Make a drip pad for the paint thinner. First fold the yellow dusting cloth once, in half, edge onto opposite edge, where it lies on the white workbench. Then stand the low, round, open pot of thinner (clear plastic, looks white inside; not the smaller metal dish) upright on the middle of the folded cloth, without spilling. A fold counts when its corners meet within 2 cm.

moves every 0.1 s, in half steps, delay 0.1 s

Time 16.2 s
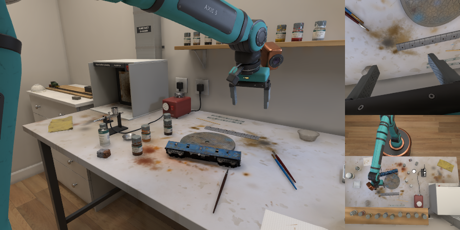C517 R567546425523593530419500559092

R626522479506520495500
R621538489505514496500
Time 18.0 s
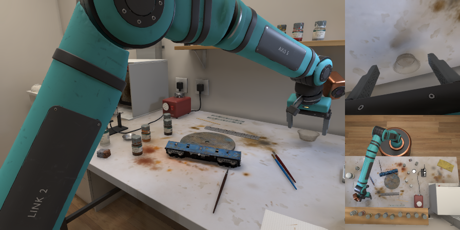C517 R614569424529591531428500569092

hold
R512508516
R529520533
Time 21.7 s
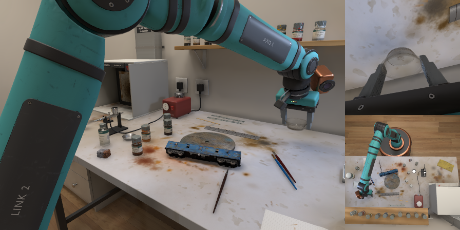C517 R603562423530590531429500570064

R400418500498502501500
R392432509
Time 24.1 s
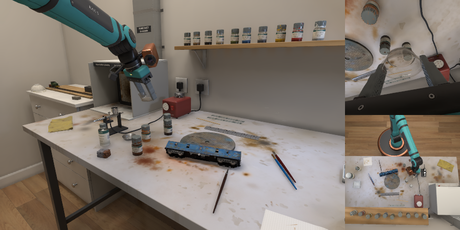C517 R473544458533590528436500576064

R379500540501502502500
R377500538501502502500
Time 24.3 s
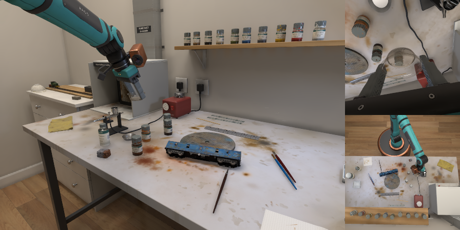C517 R462544462533590527436501577064

R377500538500502500500
R377498538
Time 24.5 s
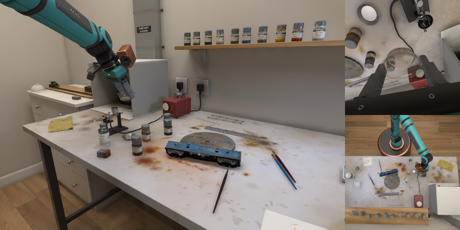C517 R453545465533590527437500577064

R379500540501502502500
R379500540501502502500
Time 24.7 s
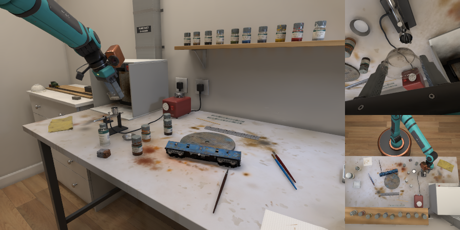C517 R439545470534590527437501578064

R380500538500504503500
R380500538
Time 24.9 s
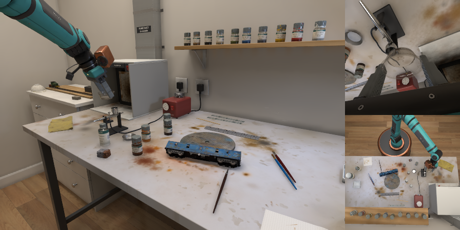C517 R428545473534590527438500578064

R380498538
R379500540500502500500
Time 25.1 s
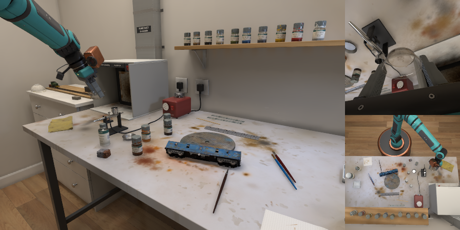C517 R417545477534591526439500579064

R379500537
R379506537501502502500
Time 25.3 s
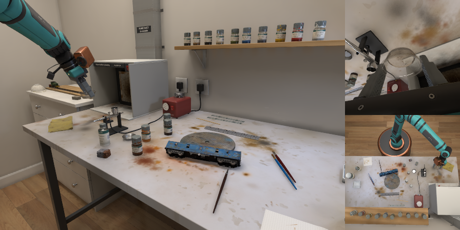C517 R406545481534591525439500580064

R382514537501502502500
R386530534
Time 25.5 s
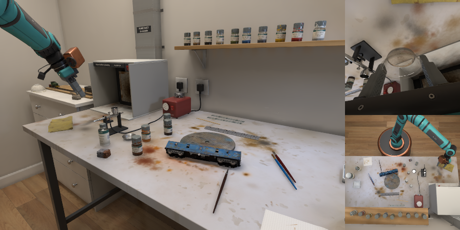C517 R394546485534590525440501580064

R392550531
R406568526
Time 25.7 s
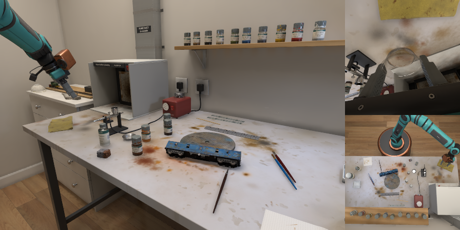C517 R383548488535590525441500581064

R420578522
R443574515
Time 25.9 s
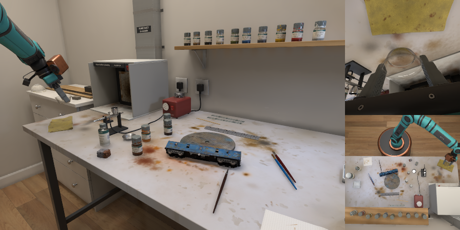C517 R374554491535590525441500581064

R462560507
R481534502
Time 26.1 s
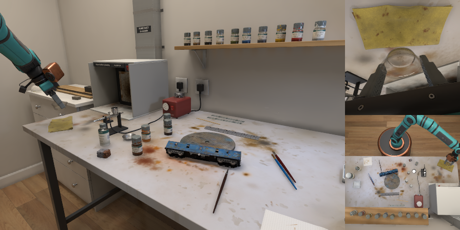C517 R368562493535590525441500581064

hold
hold
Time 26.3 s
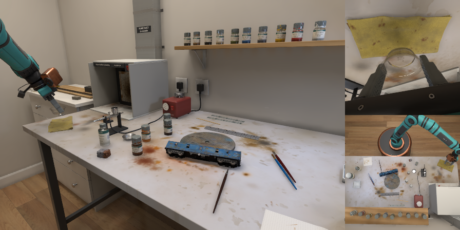C517 R366565493535590525441500581064

hold
hold
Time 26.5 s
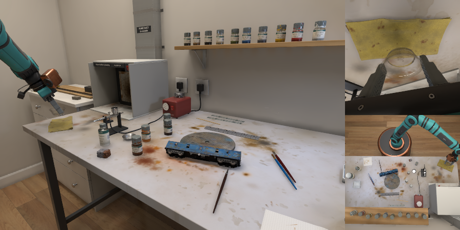C517 R365566493534590525441500580064

hold
R504496499
